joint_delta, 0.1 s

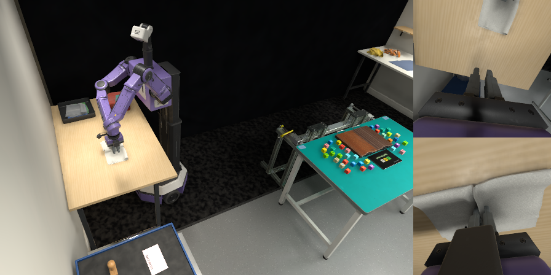R joints 73 -9 73 69 54 85 67, 409 133 814, 0 0 -100, 17 99 0, 11. L joints 151 12 -17 105 17 -53 78, 468 382 1032, 0 -9 -100, -100 6 0, 16. Torso joints 810. Base. Camera 795 1629 2219, -48 -59 -65, -81 57 8

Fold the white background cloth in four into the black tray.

R496496497490502500493497 L498500501497501498501500
